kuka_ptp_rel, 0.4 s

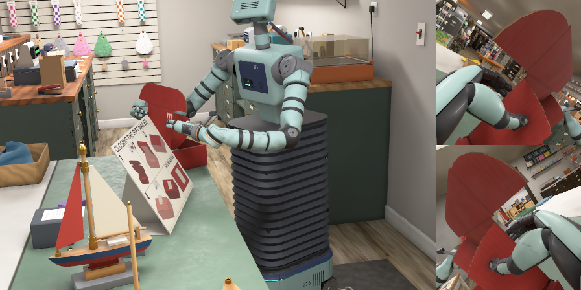R joints 35 32 -10 83 138 -63 18, 567 -117 190, -27 96 -6, 94 28 21, 42, tips 14 12 104, 18 67 106, 4 67 105. L joints 36 32 -14 84 138 -58 16, 568 102 190, -26 -96 -5, -94 26 -21, 44, tips 13 -11 105, 18 -67 105, 4 -67 105. Torso joints 232. Base. Camera 1565 1934 664, -52 -81 -26, -83 55 -4

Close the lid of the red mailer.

R: PTP_REL {A1 -4.45, A2 -5.95, A3 5.35, A4 0.19, A5 2.79, A6 -7.23, A7 -16.85}
R: GRIP(43.0)
R: SET_thumb({thumb_x -0.6, thumb_y -1.0, thumb_z 0.1})
R: SET_middle({middle_x -1.4, middle_y 0.4, middle_z 0.1})
L: PTP_REL {A1 -4.83, A2 -5.71, A3 5.59, A4 0.52, A5 2.21, A6 -7.76, A7 -16.89}
L: SET_thumb({thumb_x -0.2, thumb_y 0.3, thumb_z -1.2})
